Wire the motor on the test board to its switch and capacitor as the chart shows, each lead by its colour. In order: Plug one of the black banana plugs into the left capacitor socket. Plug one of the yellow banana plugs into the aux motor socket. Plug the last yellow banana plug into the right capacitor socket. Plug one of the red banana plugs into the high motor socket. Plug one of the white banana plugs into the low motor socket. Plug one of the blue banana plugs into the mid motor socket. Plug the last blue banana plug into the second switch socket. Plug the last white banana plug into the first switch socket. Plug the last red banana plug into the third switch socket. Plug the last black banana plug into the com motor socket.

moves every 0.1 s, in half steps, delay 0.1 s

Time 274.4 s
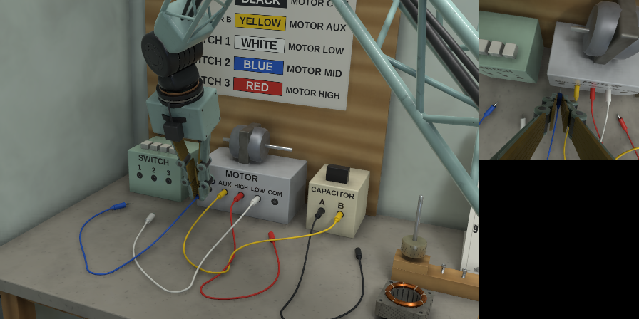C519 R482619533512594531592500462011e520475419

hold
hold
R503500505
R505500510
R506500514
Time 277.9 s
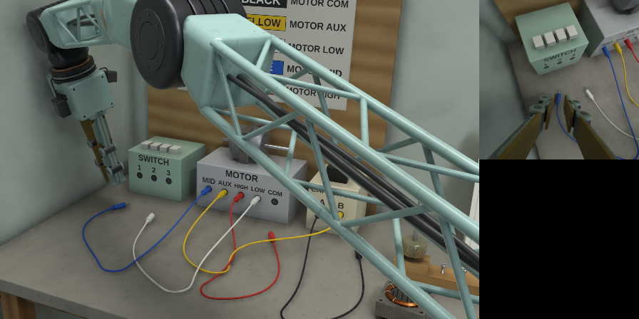C519 R433614538522596519563501422024e487524428

hold
R501518503
R501540503
R503556503
R503558503
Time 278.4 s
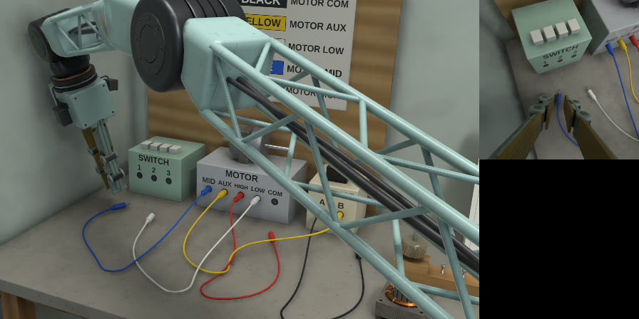C519 R434620538522596519563501422024e487525429

R501552503
R500540500
R500518500
R500506500
R500500500500500500500
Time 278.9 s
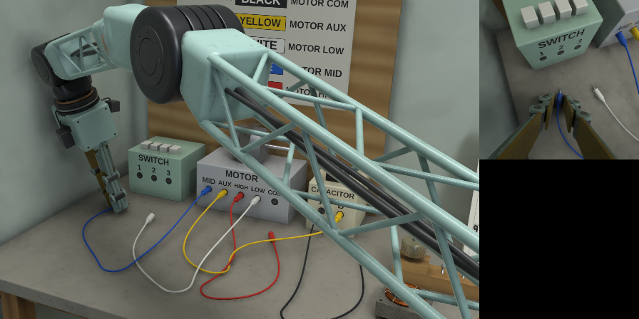C519 R434630538522596520563501422024e486529430

hold
hold
R500500500500500500476
hold
hold
hold
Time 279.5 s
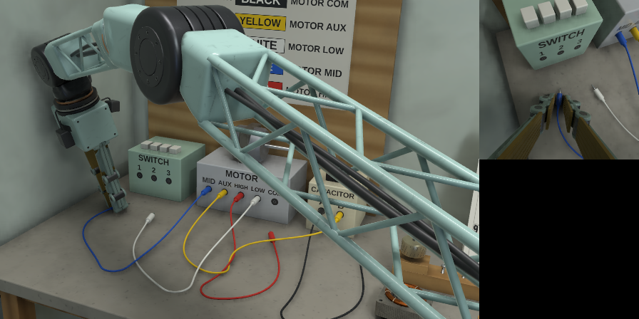C519 R434630538522595519563501422016e486529430

hold
hold
hold
R500492500500496500500
R500482500500490500500
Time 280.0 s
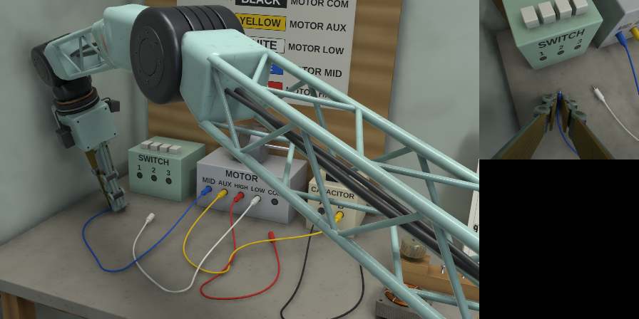C519 R434630538522595520563501422011e486529430

R502466501500480500500
R506458502500474500500
R515458505500470500500
R526468510500468500500
R539478516499470502500
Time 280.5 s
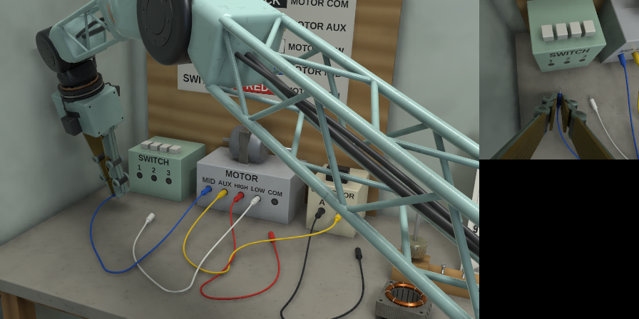C519 R436621539518595525579501439011e490517427

R545486518497470501500
R543492517498472499500
R538496518498476499500
R529502522500486500500
R520504523
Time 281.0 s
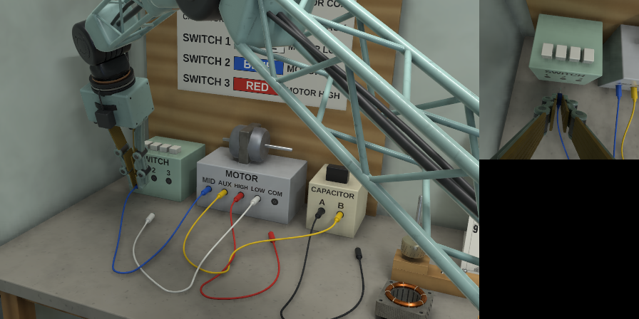C519 R447619544512595527592500461011e500503427

R508504515
hold
R498500499
hold
hold
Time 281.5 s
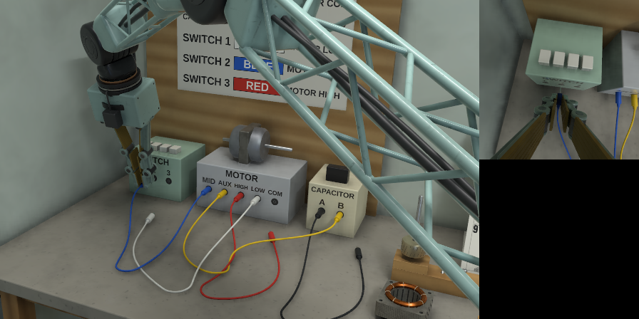C519 R449619547512595528592500461011e501504429

hold
R503500505
R505500510
R507500513
R506500514
R507500517
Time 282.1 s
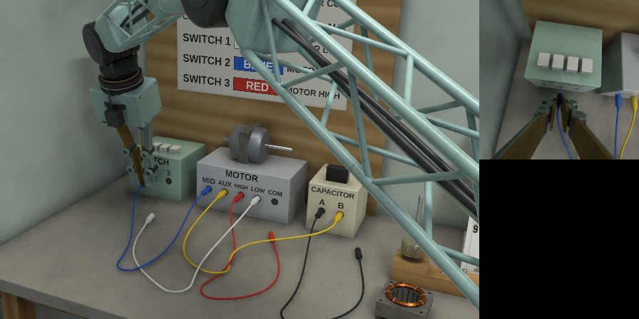C519 R450619549512595527592500461011e502506430

R507502519
R507502519
R507502517
R506500514
hold
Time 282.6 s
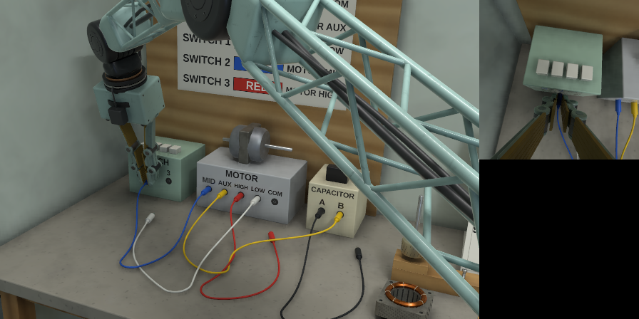C519 R451619552512596527592500461011e502510432

hold
R503500505503498499515
R501500503502498501513
hold
hold
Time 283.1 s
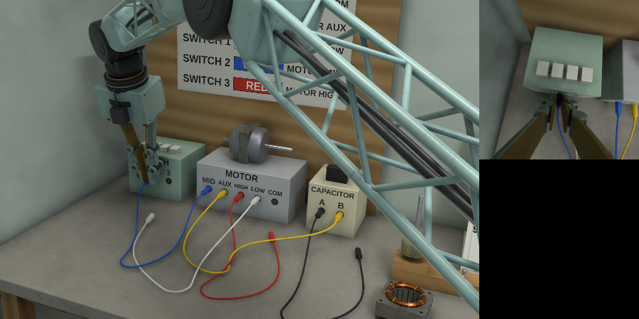C519 R451619552511596527592500462018e503509432

hold
R500498500
R499486496
R498472487
R498464466501496498500
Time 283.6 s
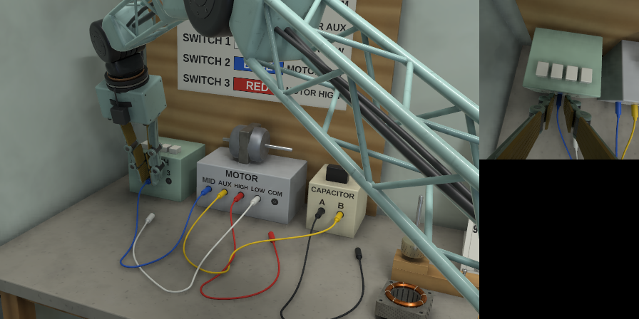C519 R451618552511596527592500462024e503508432

R500468446503490499500
R508482427503486499500
R513496416503482499500
R514508414503482499500
R515506419501482498500
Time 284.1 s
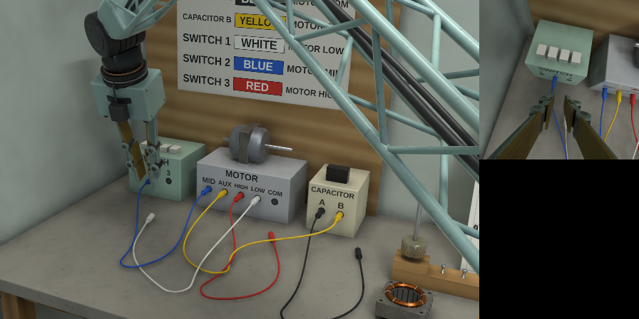C519 R453613537509594532596501472024e506486420

R513504439499486497500
R508504461496492499500
R504502480
R502502494496500499500
R500502500
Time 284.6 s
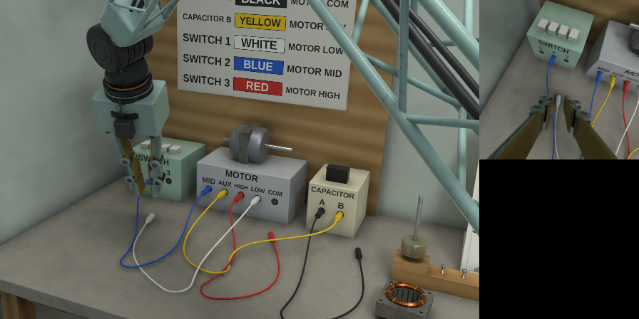C519 R456614522505593535598501483024e509472410

hold
hold
hold
R508512502500500500496
R514528502500502500500
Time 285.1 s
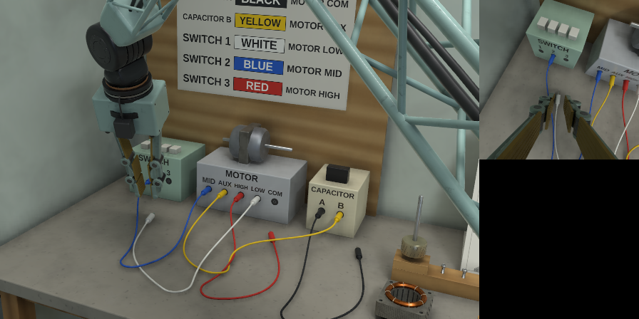C519 R456614522506594534598500482024e508473411

R511548504
R502558501
R494550500
R487532502
R491520501
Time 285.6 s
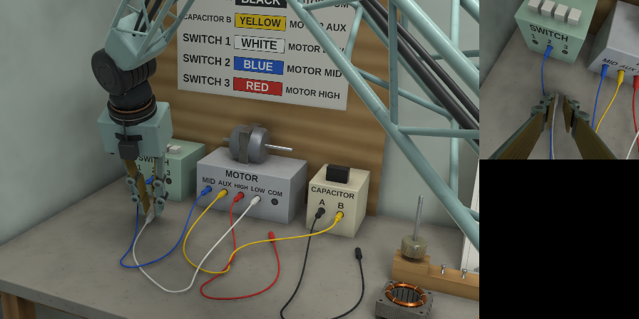C519 R457626523506594534598500482020e507479415

R496522499
R500514500
R500504500
hold
hold
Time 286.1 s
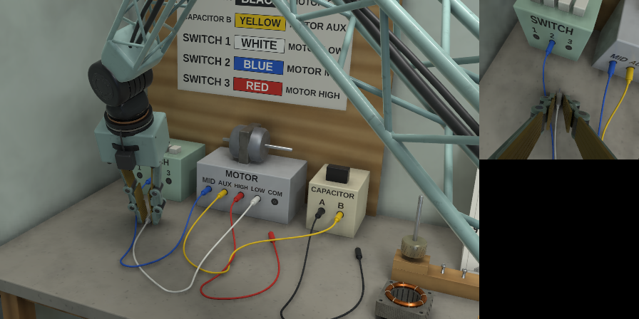C519 R456630523506594534598500481020e505481416

hold
R500500500500500500480
hold
hold
hold
hold
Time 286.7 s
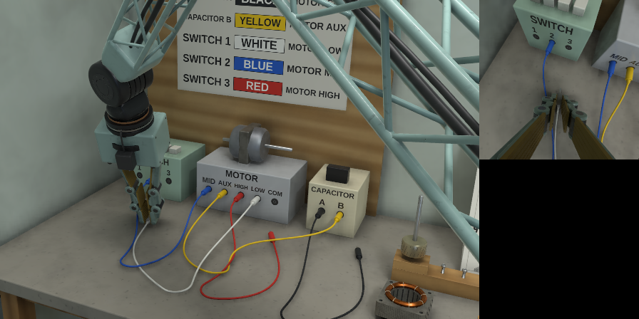C519 R456630523506594534598500482011e505481416

hold
R500490500
R500470500500504500500
R499442502500508500500
R496418507498512499500
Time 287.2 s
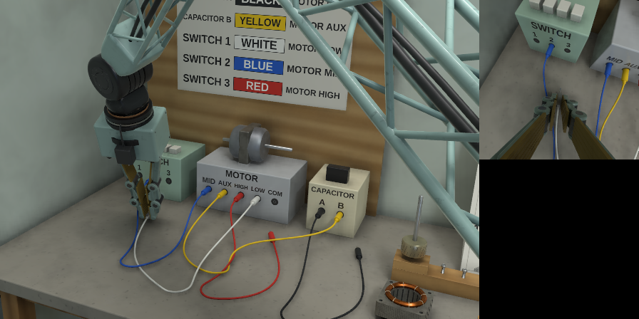C519 R456625523507594534598501480011e506480415

R481422528498514499500
R460454561498514499500
R447492584499514497500
R446504586503514499500
R450504579506512500500
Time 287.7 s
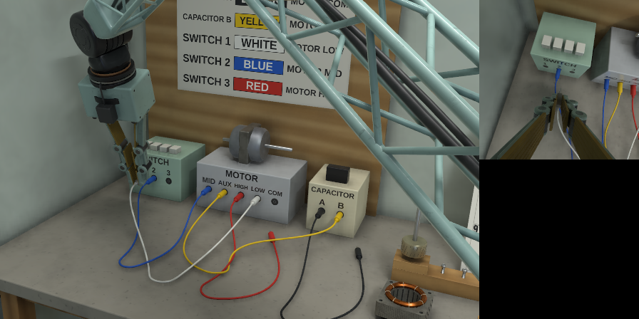C519 R447612536512595529594499467011e502488419

R462514570508508500500
R474528557508506500500
R489536536
R498534520
R503522509
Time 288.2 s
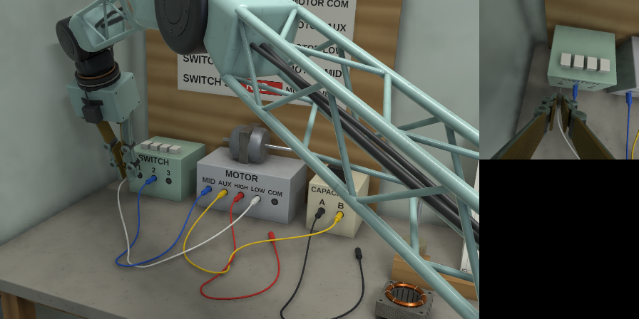C519 R439617550514594531592499461011e495514429

hold
hold
hold
R501502504
R503500509
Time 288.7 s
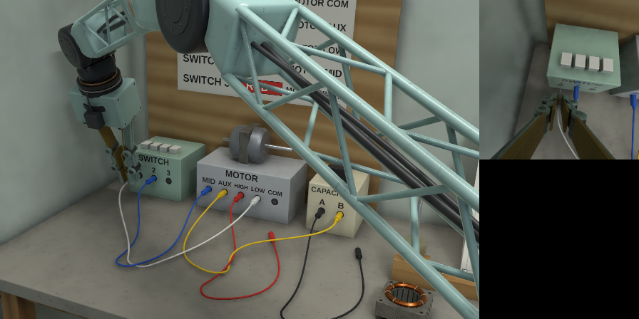C519 R440619551513594532592500461011e495513429

R506500514
R506500514
R508502515
R509502519
R509502519
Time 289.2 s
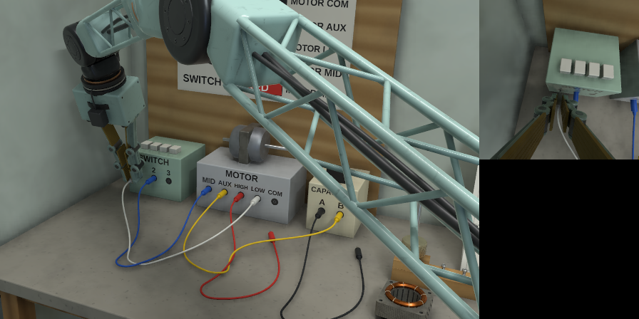C519 R441619554513594532592500461011e496517431

R507500517
R506500514
hold
hold
R503500505502500501515
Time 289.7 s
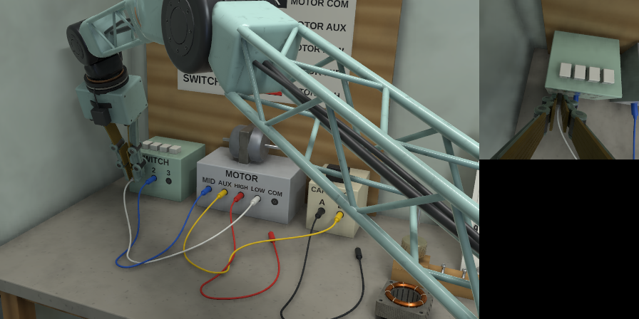C519 R442619556513594531592500461011e496520433

R501500503502500501513
hold
hold
hold
R500498500
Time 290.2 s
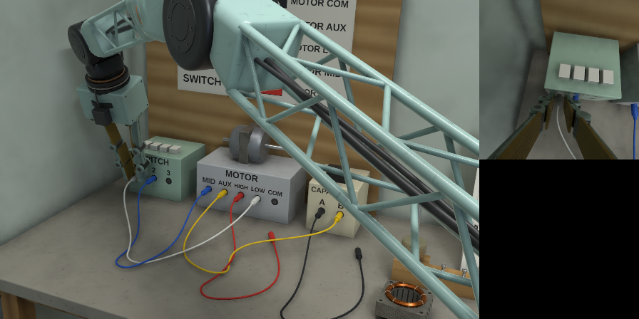C519 R442619556513594532592500461024e496519433

R497484495
R500468487
R519462472500496500500
R542470461498492499500
R562480454498488499500
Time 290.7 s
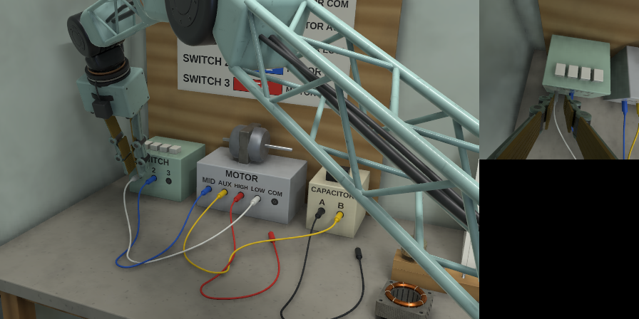C519 R445613552513594532593500463024e498511430

R574494450498486499500
R584500446497486501500
R587500443496486501500
R593500443494486498500
R592502445494484498500
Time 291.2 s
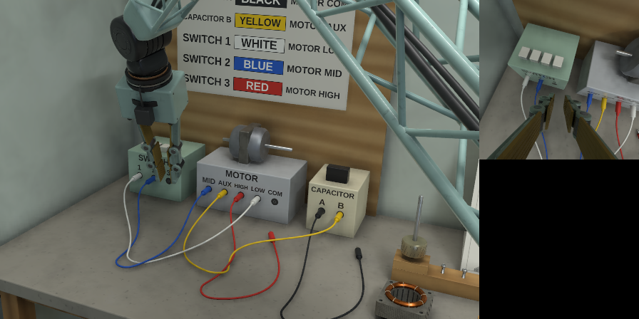C519 R466612538507593535597501477024e512480420

R591504444494484500500
R592502445494486498500
R593502443494486498500
R591502444494486498500
R592504445494486498500
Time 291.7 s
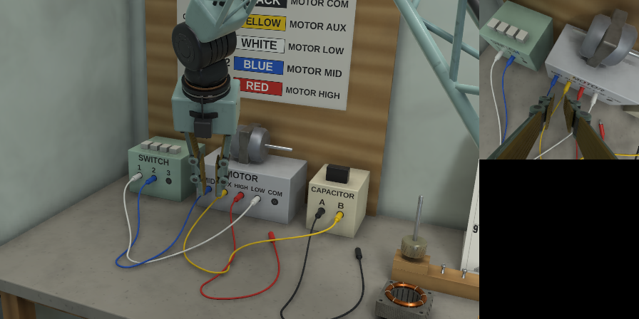C519 R492613522502594535600501492024e529461411

R591504444492484498500
R592504445494486498500
R589502448494486498500
R577502455494488498500
R555504465495492496500
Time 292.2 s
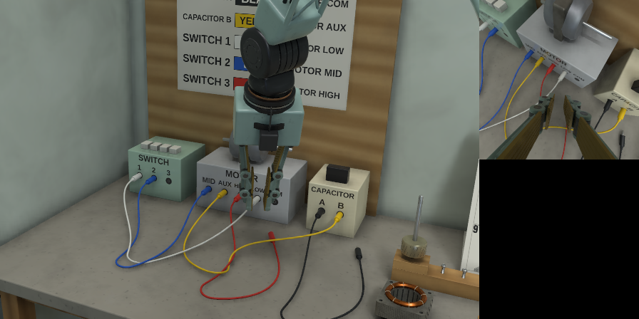C519 R516614508497594534600501507024e545448404

R531502480497496497500
R513502493497498497500
hold
hold
R500500500
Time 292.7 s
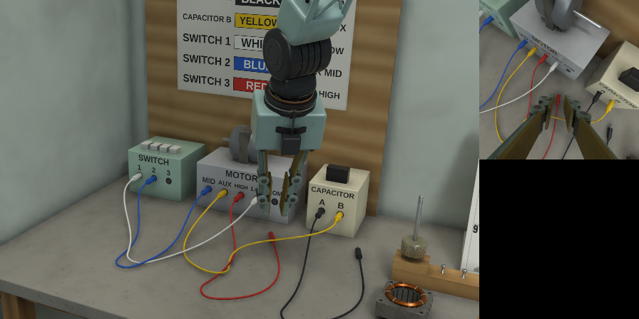C519 R522614504496594533599500511024e550446402

R500508500
R499526502
R499544504
R499556504
R499556504
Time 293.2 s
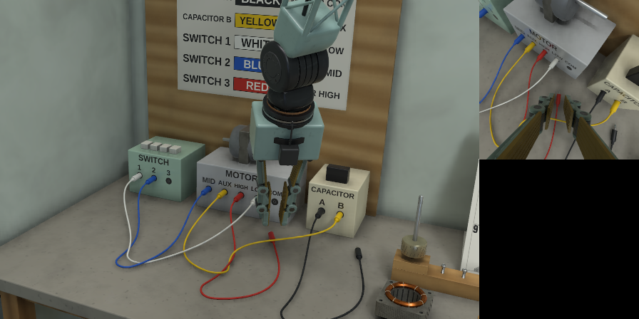C519 R522621505497595532599500510024e549449406

R499550502
R500532500
hold
hold
R500502500
